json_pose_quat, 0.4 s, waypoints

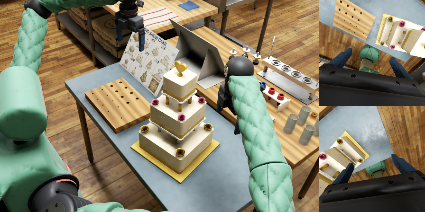R 681 -258 396, 0 0 -100, -26 -97 0, 110. L 580 213 510, 0 0 -100, 22 -97 0, 110. Base. Camera 16 -749 1151, 45 60 -66, 81 -59 1
{"right": {"position": [0.681, -0.258, 0.396], "rotation": [0.002, -0.992, 0.130, -0.001], "gripper": 0.110}, "left": {"position": [0.580, 0.213, 0.510], "rotation": [0.002, -0.994, -0.113, -0.001], "gripper": 0.110}, "base": [0.000, 0.000, 0.000]}

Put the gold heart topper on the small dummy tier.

{"done": true}
